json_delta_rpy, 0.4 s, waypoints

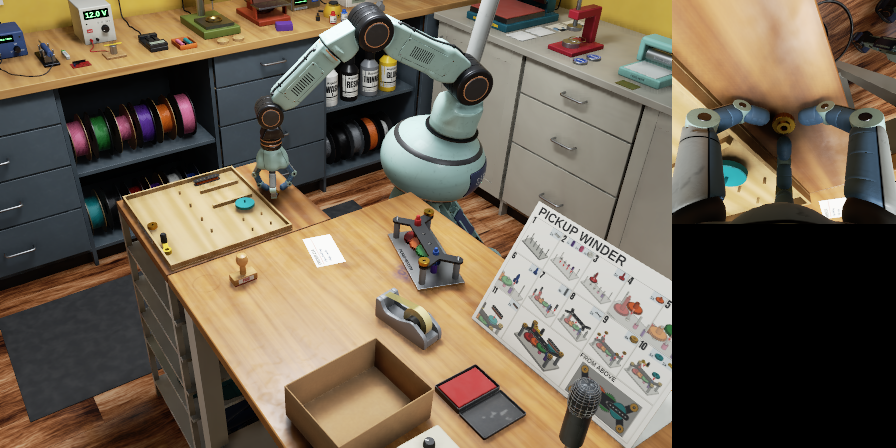R -425 -445 806, 2 1 -100, 100 3 2, 35, tips 0 -26 132, 22 13 132, -22 13 132. Base. Camera 532 -1816 1824, -40 73 -56, 87 49 1

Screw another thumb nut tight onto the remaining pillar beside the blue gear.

{"arm": {"position": {"x": -0.1, "y": 0.1, "z": -3.4}, "thumb": {"thumb_x": 0.0, "thumb_y": 0.2, "thumb_z": 0.0}, "index": {"index_x": 0.2, "index_y": 0.0, "index_z": 0.1}, "middle": {"middle_x": -0.1, "middle_y": 0.3, "middle_z": 0.0}}}
